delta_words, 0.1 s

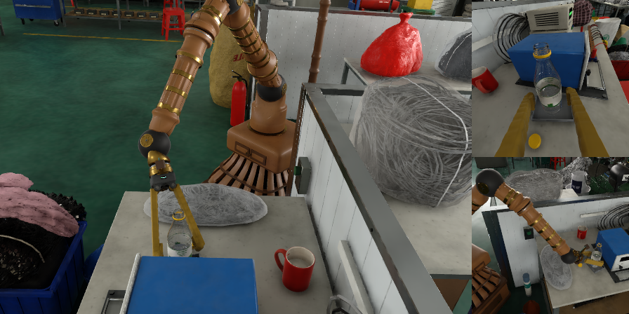R -115 750 759, 31 60 -74, -92 0 -39, 90. Camera 1587, 3 51 86, 100 -5 0

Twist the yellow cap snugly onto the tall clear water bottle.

R left 9 up 22 away 17 tipaway 0
